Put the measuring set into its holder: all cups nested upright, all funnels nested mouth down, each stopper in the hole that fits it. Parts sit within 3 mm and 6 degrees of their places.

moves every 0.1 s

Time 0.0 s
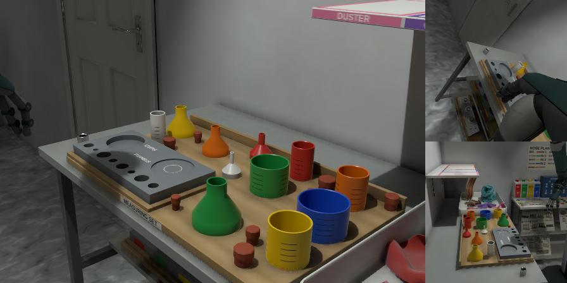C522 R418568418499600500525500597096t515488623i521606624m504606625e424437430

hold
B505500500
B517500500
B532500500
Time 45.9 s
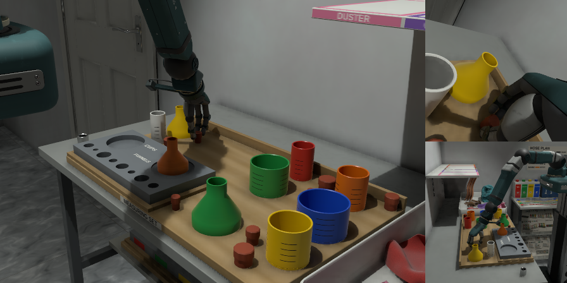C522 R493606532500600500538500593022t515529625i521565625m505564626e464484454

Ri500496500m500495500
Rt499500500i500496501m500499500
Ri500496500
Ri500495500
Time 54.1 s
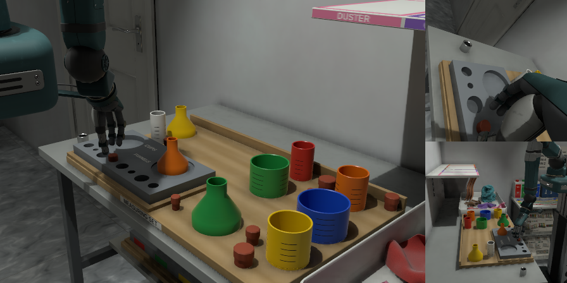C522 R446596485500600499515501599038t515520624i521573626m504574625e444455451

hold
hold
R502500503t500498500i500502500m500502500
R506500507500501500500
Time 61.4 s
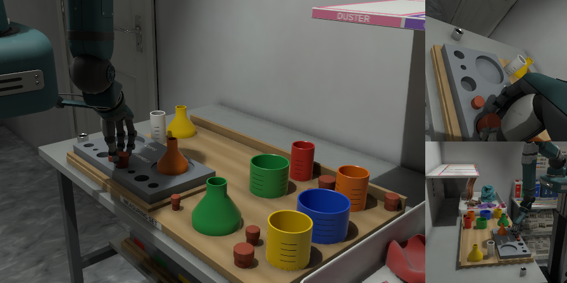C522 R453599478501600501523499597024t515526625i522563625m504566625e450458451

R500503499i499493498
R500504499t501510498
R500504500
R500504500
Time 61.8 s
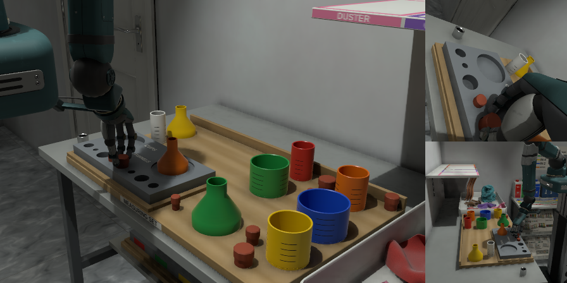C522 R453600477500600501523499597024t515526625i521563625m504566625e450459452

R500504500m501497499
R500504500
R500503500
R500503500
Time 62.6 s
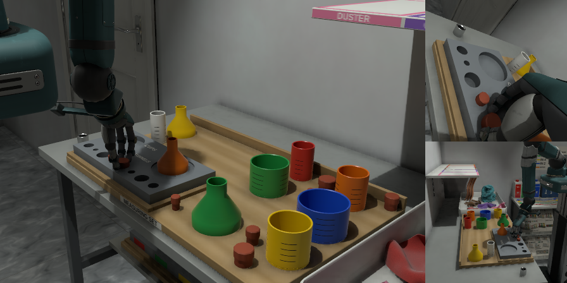C522 R453602477500600501523499597024t515526625i521563625m504566625e451462453

R500500500
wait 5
Rt501505499i500496499m500499500
Rt499500500i500499500m500499500
Rt500498500i500502500m500502500
Rt500496500i500504500m500504500
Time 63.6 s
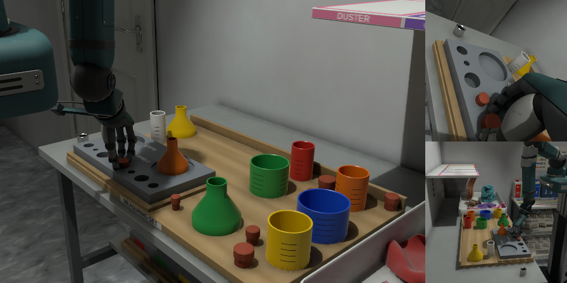C522 R453602478500600501523499597027t515524625i522565626m504568625e451462453

Rt500492500i500511500m500509500
Rm500506500
Rt500494500i500506500
Rt500498500
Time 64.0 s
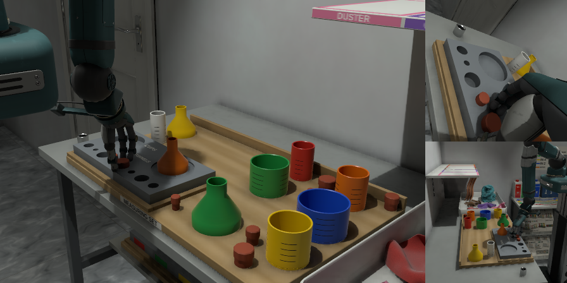C522 R453603477500600501523499597042t515518625i522574626m504574625e451462453

Rt500501500
Rt500502500
hold
R500499499
R500495500
R500489501
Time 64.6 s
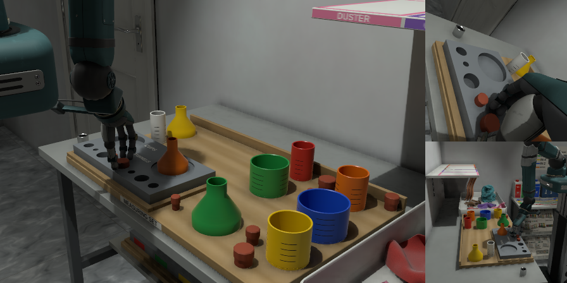C522 R453601478500600501523499597041t515519625i522574626m504574625e451461452

R500486501
R500485500
R500489499
hold
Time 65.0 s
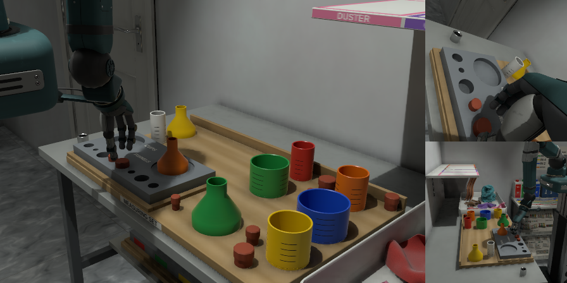C522 R453596477500600501523499597041t515519625i522574626m504574625e450455450

hold
hold
R503500497500501500500t500503500i499498500
R506501493500502500500t500508499i499495499m500498500
R510501489500503500500t500503500i500498500m500499500
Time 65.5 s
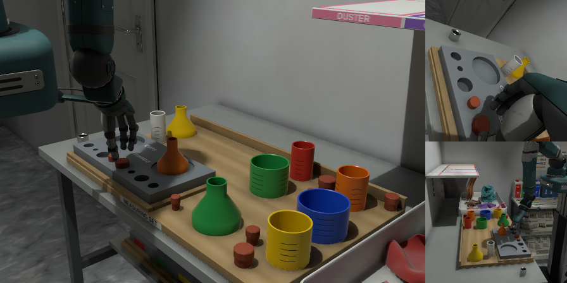C522 R455596476501600501524499597037t515522625i521572625m504574625e451455450

R514500486500505500500t500506499i500496500m500497500
R517499482500506500500t500501500i500499500m500499500
R519499478500507500500t500499500m500498500
R520500477500508500500i500501500
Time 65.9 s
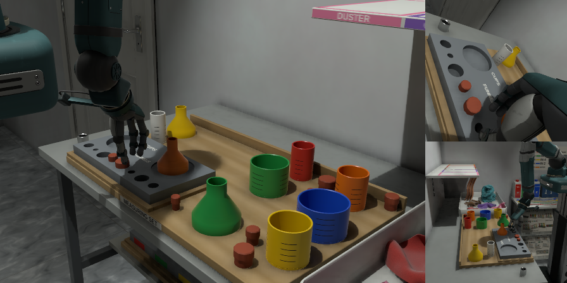C522 R461596469500600501533499595031t515525624i521570625m504572625e457455448

R520501478500508500500
R520500478499508500500
R520498478499508500500
R521498479500509500500
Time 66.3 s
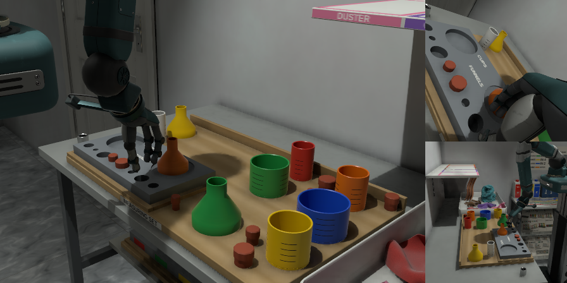C522 R470596459500600500544500590033t515523624i521571625m504571625e466456444

R522499479500509500500
R521500478499509500500
R521500478499509500500
R521500478500509500500
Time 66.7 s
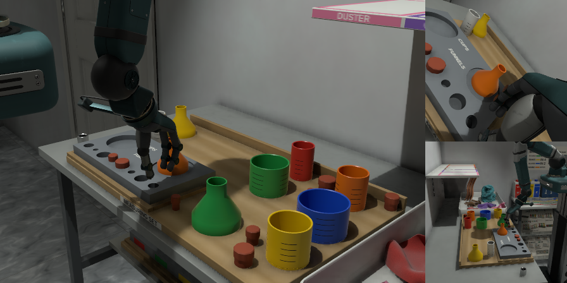C522 R479595451500600500556500583033t515523624i521571625m504571625e475456439

R520502480500509500500
R516509484500507500500
R512516490500504500500
R506518495
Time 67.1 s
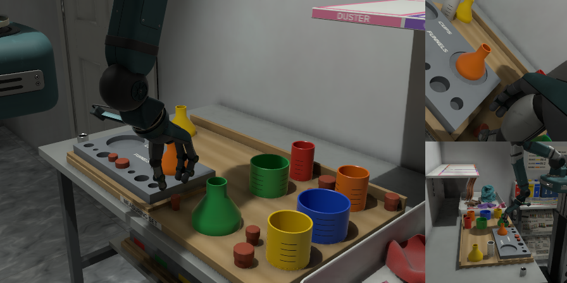C522 R485599444499600500564500577033t515523624i521571625m504571625e483460436

R502517498
R500513499500500500500
R500509500
hold
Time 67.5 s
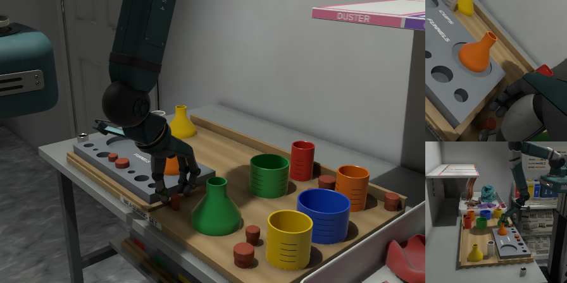C522 R486604444500600500565500576033t515523624i521571625m504571625e484467437

R500501500
hold
hold
R500502500t500505500i500495500m500495500
R500503500
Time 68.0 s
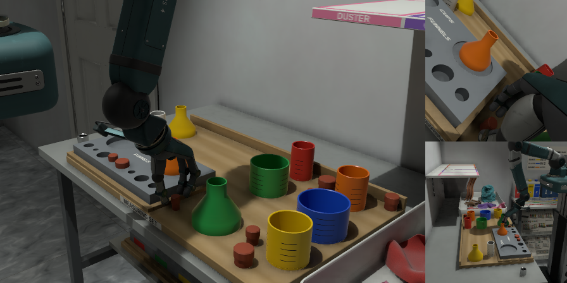C522 R486606444500600500565500576031t515524624i521570625m504570625e485467438

Ri500495500m500495500
Rt500504500i500495500m500495500
Rt500504500i500495500m500495500
Rt500504500i500495500m500495500
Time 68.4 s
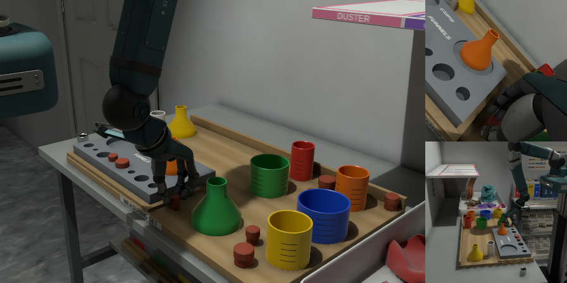C522 R486606444500600500565500576018t515530624i521563625m504563625e485468438

Rt500504500i500495500m500495500
Rt500499500i500495500m499500500
Ri500494500m500501500
Ri500494500
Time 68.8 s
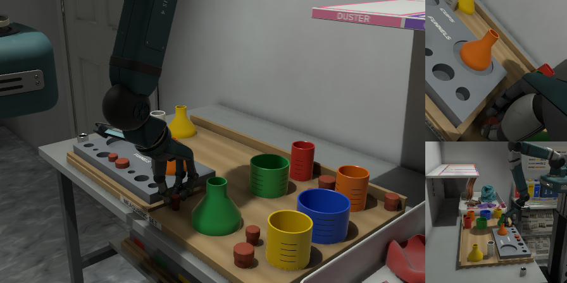C522 R486606444500600500565500576014t515530625i521558626m504561626e485468438

Rt500504499i500499499m500498499
Rt501509498i500498498m500497499
Rt501508498
R500496500
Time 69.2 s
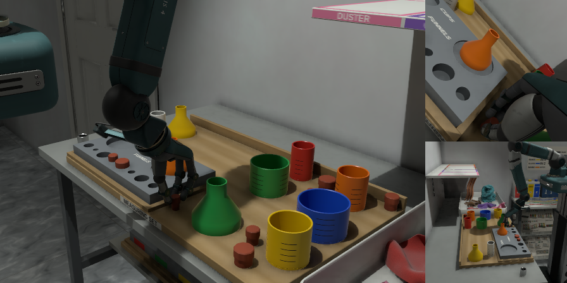C522 R486606444500600500565500576011t516532624i521556625m504561625e485468438

R500491500i500497499m500497499
R500486500t500506499i499496499m500496499
R498482500
R495480504500498500500
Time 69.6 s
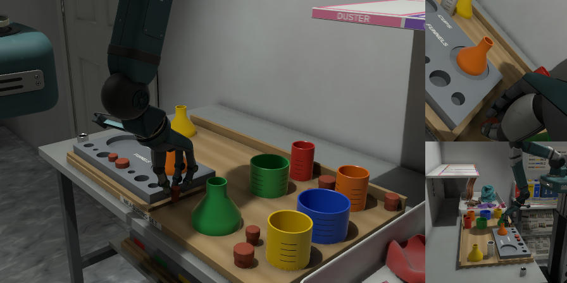C522 R485600444500600500565500576011t516533624i521556625m504560625e483462436

R491481508500496500500i500497499
R487488514500494500500
R483495519500492500500
R481499522500491500500
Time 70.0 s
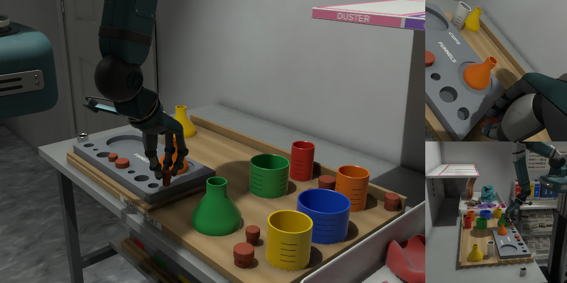C522 R480595449500600500557500582011t516533624i521556625m504560626e476455438

R480500522500491501500
R478500522500491501500
R478499521500491501500
R479498521500492500500
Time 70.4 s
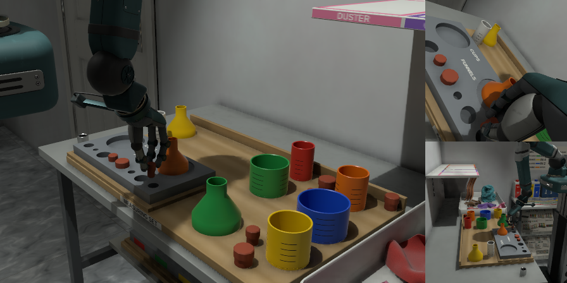C522 R471595458499600499546501589011t516533624i521556625m504560626e467454443

R479498521500492500500
R480499520500492500500
R481500519500493500500
R484503516500495501500
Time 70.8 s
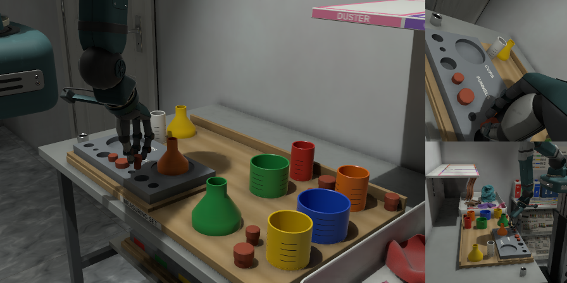C522 R463594467499600499535501594011t516533624i521556625m504560626e459453446

R489506512500496500500
R494507506
R497507502t499506498m501496498
R498504501
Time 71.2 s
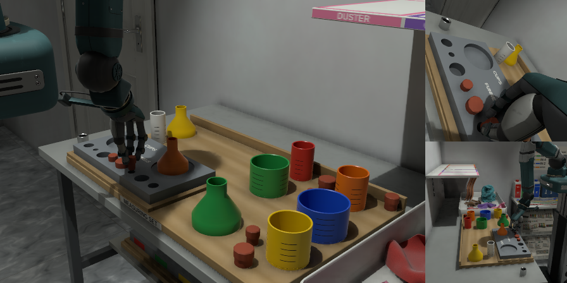C522 R460597470499600499532501595011t516533624i521556625m504560625e456456448

R499501500500500500500
hold
hold
hold
R500501500
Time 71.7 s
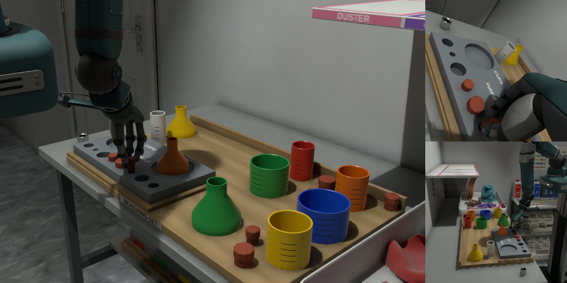C522 R460598470499600499532501595011t515532624i521555625m504560625e456456449

R500501501
R500501501
R500502500
R500503499
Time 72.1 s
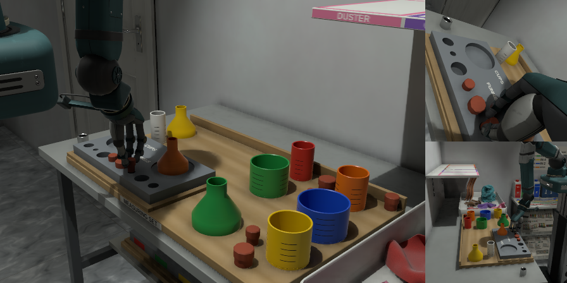C522 R460598470499600499532501595011t515532624i521555625m504560625e456457449

R501503500
R501503500
R500504500
R500504500
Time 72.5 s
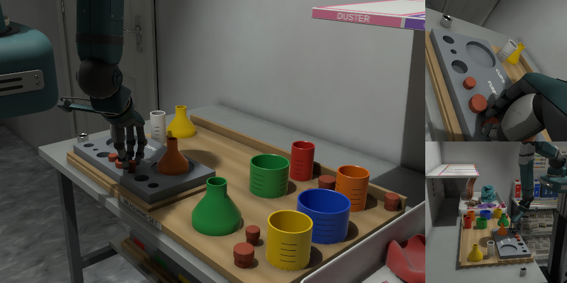C522 R460600470499600499532501595011t515532624i521555625m504560625e456459450

R500503500
R500502500
R500502500
R500502500
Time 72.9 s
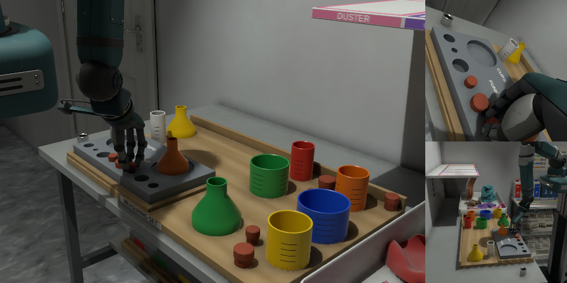C522 R460601470499600499532501595011t515532624i521555625m504560625e457460450

R500502500
R501502499
hold
hold
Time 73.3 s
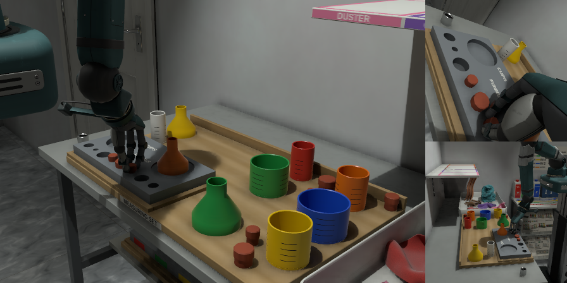C522 R460602470499600499532501595011t516532624i521555625m505560625e457461450

R500500500t499508498m500495498
hold
hold
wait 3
Rt500505499i500498500m500497499
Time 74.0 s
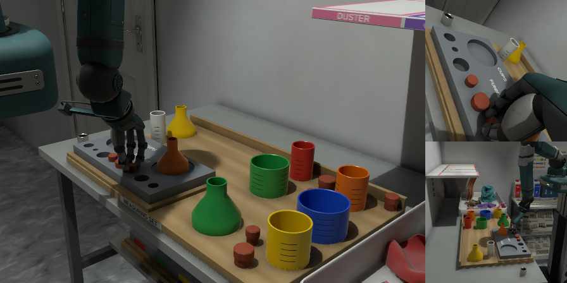C522 R460602470499600499532501595010t515533624i521555625m504560625e457461450

R500500500t500501500i500499500m500499500
Rt500498500i500502500m500502500
Rt500496500i500504500m500504500
Rt500494500i500510500m500506500
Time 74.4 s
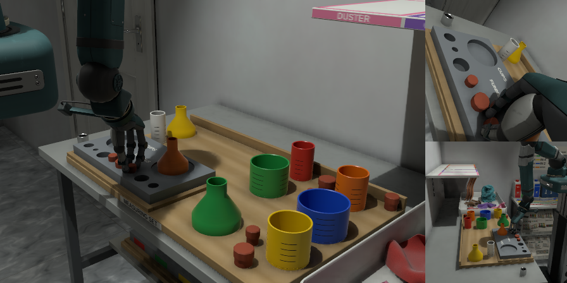C522 R460602470499600499532501595013t516531624i521556625m504561626e457461450

Ri500510500m500505500
Rt500498500i500507500
hold
hold
hold
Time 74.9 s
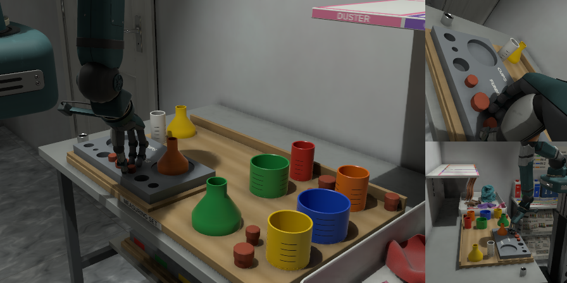C522 R460602470499600499532501595026t515526624i521567625m504567625e457461450

R500498500
R499492500
R499487500
R500486500
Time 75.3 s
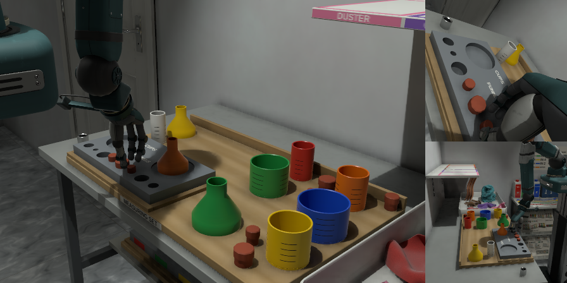C522 R460598470499600499531501595026t515526624i521567625m504567625e456457449

R501489500
hold
hold
hold
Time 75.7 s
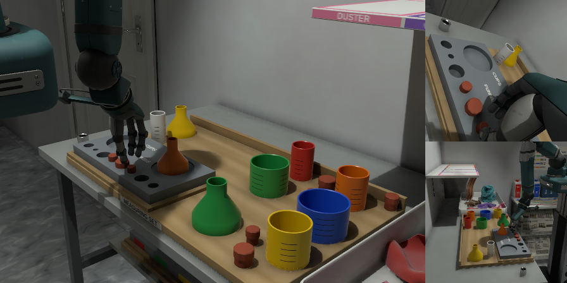C522 R460596470499600499532501595026t515526624i521567625m504567625e456455448

R501495500t500491500i500510500m500509500
R502489499500501500500t500489500i500512500m500511500
R503483497
R506479495500502500500i500504500
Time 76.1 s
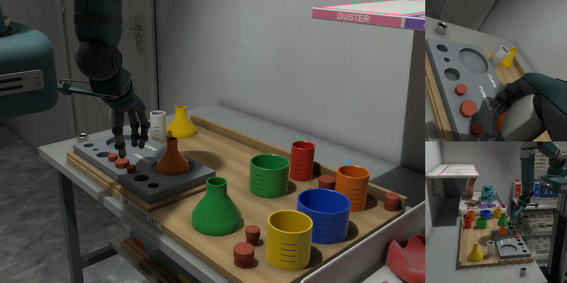C522 R461590470499600499533501594047t515516624i521578625m504577625e456450445

R516478496500505500500
R526481497500507500500
R534489497500509500500
R537496497500509500500
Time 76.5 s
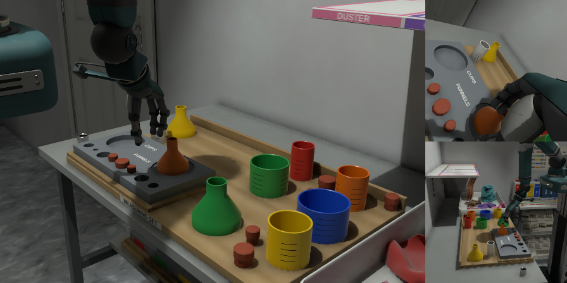C522 R472584469499600500543501590048t515516624i521578625m504578625e460443438

R538499497500509500500
R538499496500509500500
R538500496500509500500
R538500497500508499500
